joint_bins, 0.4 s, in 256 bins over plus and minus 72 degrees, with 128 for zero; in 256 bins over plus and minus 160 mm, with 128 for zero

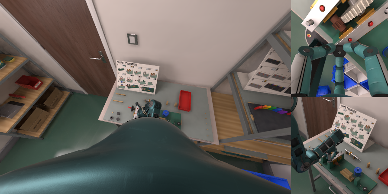R joints 8 -3 107 41 -112 85, 346 33 125, 0 0 -100, 18 -98 0, 21, tips 0 -19 151, 16 9 151, -18 10 151. Torso joints 834. Base. Camera 97 6 912, 50 3 -87, 7 -100 0

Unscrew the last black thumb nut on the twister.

128 128 128 128 128 128 8 128 106 141 153 143 149 101 144 150 128 128 128 128
